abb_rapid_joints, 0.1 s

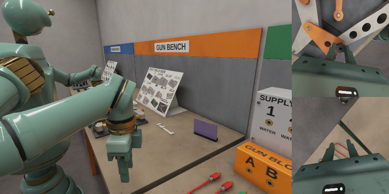R joints 122 109 -117 132 120 -115 97, 271 -450 981, 0 0 -100, 56 83 0, 39. L joints 49 55 -50 130 118 -133 -138, 360 244 944, 0 0 -100, -94 -34 0, 28. Torso joints 341. Base. Camera 167 -782 1287, 44 84 -30, 88 -48 -6
T_ROB_R: MoveAbsJ [122.1,109.1,-116.7,132.4,120.2,-114.5,96.6], vmax, fine, tool0;
T_ROB_R: g_MoveTo 38.7;
T_ROB_L: MoveAbsJ [49.2,54.8,-49.6,130.4,118.3,-132.7,-137.7], vmax, fine, tool0;
T_ROB_L: g_MoveTo 27.6;
Set_torso [341.4];
Set_base [0.0,0.0,0.0];

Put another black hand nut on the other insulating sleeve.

T_ROB_L: MoveAbsJ [48.1,54.7,-49.3,130.4,117.1,-132.3,-138.3], vmax, fine, tool0;
T_ROB_L: g_MoveTo 0.0;
Set_base [0.0,-0.1,0.0];
